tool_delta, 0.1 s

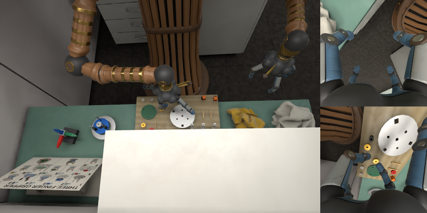R -64 1022 397, -1 100 0, -52 -1 -85, 30, tips 0 -25 179, 144 0 160, 0 24 179, -146 0 158. L 457 1016 515, 0 100 0, -100 0 2, 150, tips 0 85 179, 85 0 179, 0 -84 179, -84 0 179. Base. Camera 1125, -10 94 34, 99 10 0

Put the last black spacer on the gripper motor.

R525468516501501507501t500500501i503500497m500500500r500500500 L500500500500500500501t500500500i500500500m500500500r500500500 B500500500
